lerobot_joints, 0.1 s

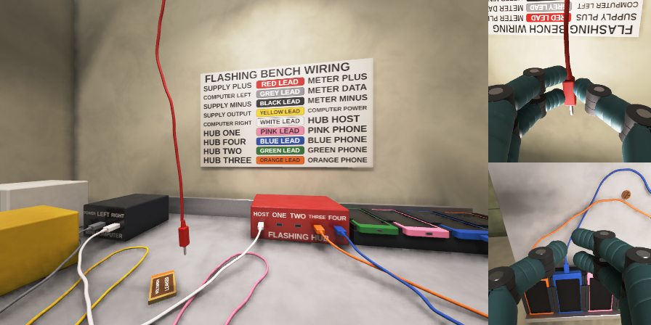R joints 97 121 -53 119 119 -99 -51, 339 -420 233, 0 0 -100, 18 98 0, 4, tips 0 -11 146, 12 10 147, -12 10 147. L joints 141 66 -31 105 -100 99 140, 428 113 628, 87 -39 -29, 41 91 0, 5, tips 0 11 146, 12 -11 147, -12 -10 147. Torso joints 405. Base. Head 0 0. Camera 189 0 186, 100 0 0, 0 -100 0
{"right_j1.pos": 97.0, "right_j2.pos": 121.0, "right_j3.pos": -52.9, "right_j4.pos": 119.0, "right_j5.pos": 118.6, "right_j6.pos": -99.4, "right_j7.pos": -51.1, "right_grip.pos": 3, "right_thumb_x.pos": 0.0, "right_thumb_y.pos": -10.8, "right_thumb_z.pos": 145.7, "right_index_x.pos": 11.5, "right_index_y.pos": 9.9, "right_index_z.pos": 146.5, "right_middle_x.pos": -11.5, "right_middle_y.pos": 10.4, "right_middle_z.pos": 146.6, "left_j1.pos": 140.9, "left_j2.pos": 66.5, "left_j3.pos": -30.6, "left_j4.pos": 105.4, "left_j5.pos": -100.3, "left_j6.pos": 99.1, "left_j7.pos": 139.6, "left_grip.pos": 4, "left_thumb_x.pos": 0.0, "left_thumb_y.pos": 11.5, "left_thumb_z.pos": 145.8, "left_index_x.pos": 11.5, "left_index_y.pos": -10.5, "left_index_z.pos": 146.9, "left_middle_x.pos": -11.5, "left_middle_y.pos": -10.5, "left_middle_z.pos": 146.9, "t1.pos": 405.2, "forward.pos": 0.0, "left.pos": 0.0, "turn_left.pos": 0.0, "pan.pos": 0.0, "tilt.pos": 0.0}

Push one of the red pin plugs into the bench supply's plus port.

{"right_j1.pos": 97.0, "right_j2.pos": 121.0, "right_j3.pos": -52.9, "right_j4.pos": 119.0, "right_j5.pos": 118.7, "right_j6.pos": -99.4, "right_j7.pos": -51.1, "right_grip.pos": 3, "right_thumb_x.pos": 0.0, "right_thumb_y.pos": -10.7, "right_thumb_z.pos": 145.8, "right_index_x.pos": 11.5, "right_index_y.pos": 9.8, "right_index_z.pos": 146.5, "right_middle_x.pos": -11.5, "right_middle_y.pos": 10.3, "right_middle_z.pos": 146.6, "left_j1.pos": 142.0, "left_j2.pos": 67.6, "left_j3.pos": -29.7, "left_j4.pos": 101.4, "left_j5.pos": -100.9, "left_j6.pos": 98.3, "left_j7.pos": 135.0, "left_grip.pos": 0, "left_thumb_x.pos": 0.0, "left_thumb_y.pos": 1.3, "left_thumb_z.pos": 141.7, "left_index_x.pos": 11.5, "left_index_y.pos": -2.4, "left_index_z.pos": 143.7, "left_middle_x.pos": -11.5, "left_middle_y.pos": -2.3, "left_middle_z.pos": 143.7, "t1.pos": 405.2, "forward.pos": 0.0, "left.pos": -0.2, "turn_left.pos": 0.0, "pan.pos": 0.1, "tilt.pos": 0.0}
